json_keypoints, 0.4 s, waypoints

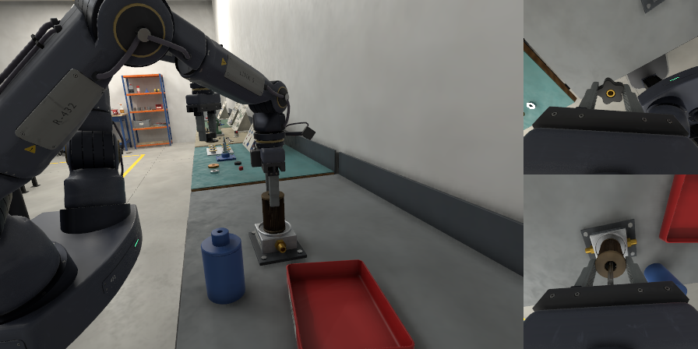R 513 38 970, -1 0 -100, 0 -100 0, 53. L 358 281 1090, 0 0 -100, -50 -87 0, 44. Base. Camera 435 -580 1205, 9 96 -28, 99 -11 -6
{"right": {"points": [513.3, 38.1, 1090.0, 512.7, 74.2, 969.9, 512.6, 1.5, 970.1]}, "left": {"points": [358.0, 280.8, 1210.4, 341.6, 253.2, 1090.4, 373.5, 308.5, 1090.3]}, "base": [0.0, 0.0, 0.000]}

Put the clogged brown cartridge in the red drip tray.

{"right": {"points": [513.4, 39.9, 1102.2, 512.8, 72.9, 982.1, 512.7, 6.2, 982.3]}, "left": {"points": [358.0, 280.6, 1210.6, 344.0, 257.3, 1090.6, 371.1, 304.2, 1090.6]}, "base": [0.1, 0.1, 0.000]}
